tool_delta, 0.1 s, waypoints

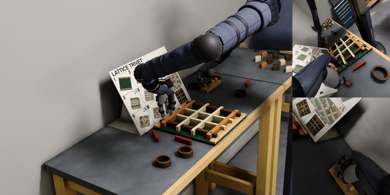R 262 827 2067, 0 100 0, -97 0 24, 5, tips 16 37 123, 23 56 124, 6 57 125, -10 40 62, -21 39 56. L 37 724 1532, 0 100 0, -63 0 -78, 23, tips 15 -28 124, 24 -66 126, 6 -66 126, -10 -40 66, -21 -39 59. Base. Camera 866, -2 39 92, 100 6 0

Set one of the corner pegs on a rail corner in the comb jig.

R500500500500500501495t501518493i498492497m500489495r500500497l500501498 L500500500500500498501t500500500i500500500m500499500r500499500l500500499 B500500500
